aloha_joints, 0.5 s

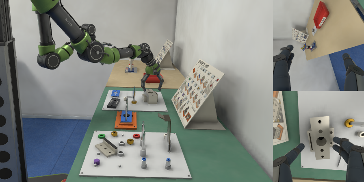R joints -28 36 58 -24 -60 -142, 678 54 881, 0 0 -100, -100 8 0, 75, tips 0 -47 145, 12 46 146, -12 46 147. L joints 35 -4 130 0 -106 0, 468 491 1025, 71 50 -50, -41 -28 -87, 126, tips 0 75 145, 12 -74 147, -12 -74 147. Torso joints 662. Base. Camera 188 -1301 1282, 27 92 -28, 96 -27 4
[0.610, -0.068, 2.269, 0.000, -1.846, -0.001, 1.00, 0.000, 0.075, 0.145, 0.012, -0.074, 0.147, -0.012, -0.074, 0.147, -0.490, 0.628, 1.005, -0.415, -1.052, -2.473, 0.60, 0.000, -0.047, 0.145, 0.012, 0.046, 0.146, -0.012, 0.046, 0.147, 0.662, 0.000, 0.000, 0.000]

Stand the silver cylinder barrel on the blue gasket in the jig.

[0.610, -0.068, 2.270, 0.000, -1.846, -0.001, 1.00, 0.000, 0.075, 0.145, 0.012, -0.074, 0.147, -0.012, -0.074, 0.147, -0.491, 0.635, 0.911, -0.438, -0.974, -2.429, 0.60, 0.000, -0.047, 0.145, 0.012, 0.046, 0.146, -0.012, 0.046, 0.146, 0.662, 0.000, 0.000, 0.000]
